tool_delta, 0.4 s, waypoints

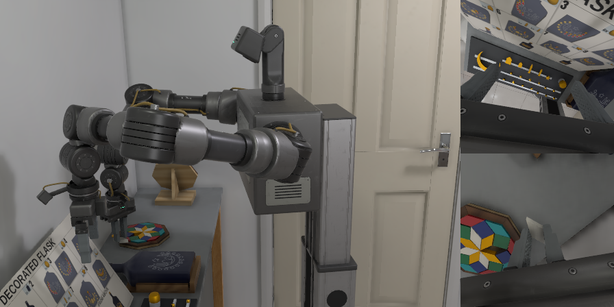R -379 746 1548, 0 100 0, -60 0 -80, 20. L -337 545 1086, 0 100 0, -10 0 99, 110. Base. Camera 814, -1 29 96, 100 3 0

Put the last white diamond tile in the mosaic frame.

R483439498500500446495 L500500500 B500500500
